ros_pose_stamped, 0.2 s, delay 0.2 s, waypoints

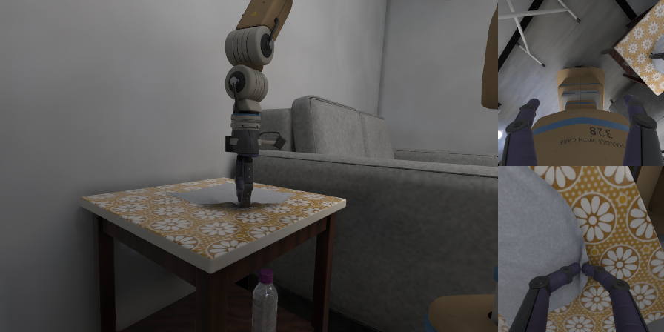R 345 -444 515, 0 0 -100, -15 99 0, 0, tips 0 -8 144, 0 8 145. L 284 -10 919, 0 0 -100, 0 -100 0, 126, tips 0 75 146, 0 -74 147. Camera 386 98 650, -9 -99 -11, -100 9 3
right_pose: {position: {x: 0.3454, y: -0.4445, z: 0.5146}, orientation: {x: -0.073, y: 0.997, z: 0.001, w: 0.002}}
right_gripper: {position: 0.0000}
right_thumb: {thumb_x: 0.0000, thumb_y: -0.0080, thumb_z: 0.1444}
right_index: {index_x: 0.0000, index_y: 0.0077, index_z: 0.1448}
left_pose: {position: {x: 0.2841, y: -0.0099, z: 0.9186}, orientation: {x: -1.000, y: 0.000, z: 0.002, w: 0.000}}
left_gripper: {position: 0.1261}
left_thumb: {thumb_x: 0.0000, thumb_y: 0.0746, thumb_z: 0.1460}
left_index: {index_x: 0.0000, index_y: -0.0740, index_z: 0.1465}

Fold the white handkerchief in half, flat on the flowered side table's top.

right_pose: {position: {x: 0.3453, y: -0.4459, z: 0.5142}, orientation: {x: -0.073, y: 0.997, z: 0.001, w: 0.002}}
right_thumb: {thumb_x: 0.0000, thumb_y: 0.0006, thumb_z: 0.1406}
right_index: {index_x: 0.0000, index_y: -0.0057, index_z: 0.1389}
left_pose: {position: {x: 0.2843, y: -0.0098, z: 0.9187}, orientation: {x: -1.000, y: 0.000, z: 0.000, w: 0.000}}
